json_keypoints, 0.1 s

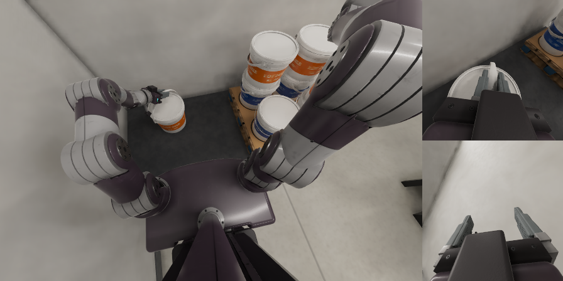R 427 -500 850, 61 -51 61, 41 -45 -79, 94. L 603 134 282, 60 -55 -58, -68 -73 0, 21. Base. Camera 1 -12 901, 39 -8 -92, -19 -98 0
{"right": {"points": [354.2, -438.7, 777.4, 403.4, -475.0, 895.3, 450.6, -525.8, 804.9]}, "left": {"points": [531.0, 200.3, 351.5, 589.0, 118.8, 282.1, 617.0, 149.0, 282.2]}, "base": [0.0, 0.0, 0.000]}

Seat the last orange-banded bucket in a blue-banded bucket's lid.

{"right": {"points": [353.8, -438.8, 777.5, 402.8, -475.1, 895.5, 450.2, -526.0, 805.1]}, "left": {"points": [528.4, 199.5, 388.4, 593.1, 125.1, 319.2, 607.5, 140.5, 319.2]}, "base": [0.0, 0.2, 0.000]}
